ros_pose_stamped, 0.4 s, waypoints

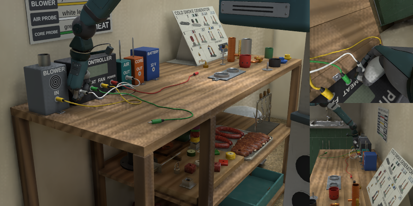R 638 321 838, 50 -40 -77, -31 75 -59, 4, tips 20 33 106, 18 59 108, 6 45 62. Base. Camera -511 832 1192, 78 -55 -30, -58 -81 -2
pose: {position: {x: 0.6379, y: 0.3206, z: 0.8381}, orientation: {x: -0.233, y: 0.911, z: -0.270, w: 0.206}}
gripper: {position: 0.0043}
thumb: {thumb_x: 0.0198, thumb_y: 0.0329, thumb_z: 0.1061}
index: {index_x: 0.0184, index_y: 0.0589, index_z: 0.1083}
middle: {middle_x: 0.0064, middle_y: 0.0454, middle_z: 0.0624}
base: {forward: 0.0000, left: 0.0000, turn_left: 0.000}

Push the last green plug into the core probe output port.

pose: {position: {x: 0.6066, y: 0.3274, z: 0.8714}, orientation: {x: -0.232, y: 0.911, z: -0.272, w: 0.206}}
gripper: {position: 0.0154}
thumb: {thumb_x: 0.0170, thumb_y: 0.0265, thumb_z: 0.1064}
index: {index_x: 0.0170, index_y: 0.0677, index_z: 0.1080}
middle: {middle_x: 0.0064, middle_y: 0.0444, middle_z: 0.0713}
base: {forward: -0.0002, left: 0.0000, turn_left: 0.001}
